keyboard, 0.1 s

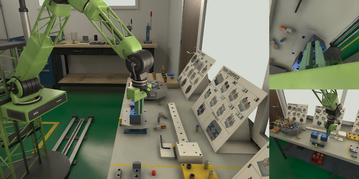R 19 426 819, -1 100 3, -66 2 -75, 9. Camera 535, 0 35 94, 100 0 0

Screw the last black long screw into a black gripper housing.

> e9 x1
